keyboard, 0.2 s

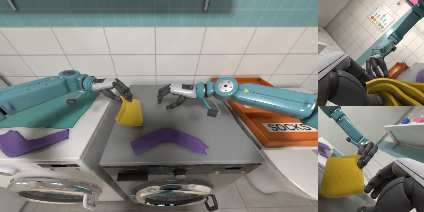R 23 283 350, -56 81 17, -77 -59 24, 26, tips 15 26 124, 21 67 126, 4 67 125. L -130 263 354, 69 73 -3, -72 69 4, 5, tips 17 -34 125, 22 -55 127, 9 -53 127. Base. Head 0 40. Camera 396, 0 65 76, 100 0 0

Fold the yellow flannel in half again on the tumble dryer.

L> a14 f14 w6 l5 x5
